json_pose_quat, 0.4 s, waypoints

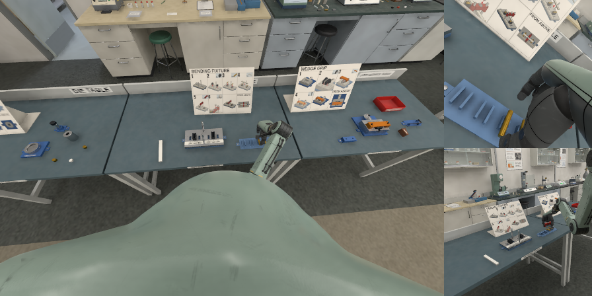R 632 -179 71, 0 0 -100, 98 19 0, 47, tips 19 11 149, 20 101 150, 8 53 89, -13 48 80. Camera 96 5 834, 49 5 -87, 10 -100 0
{"arm": {"position": [0.632, -0.179, 0.071], "rotation": [0.002, -0.637, -0.771, 0.001], "gripper": 0.047, "thumb": [0.019, 0.011, 0.149], "index": [0.020, 0.101, 0.150], "middle": [0.008, 0.053, 0.089], "ring": [-0.013, 0.048, 0.080]}}

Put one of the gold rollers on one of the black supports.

{"arm": {"position": [0.632, -0.185, 0.064], "rotation": [-0.002, -0.638, -0.770, 0.002], "gripper": 0.048, "index": [0.019, 0.101, 0.150], "ring": [-0.014, 0.048, 0.080]}}
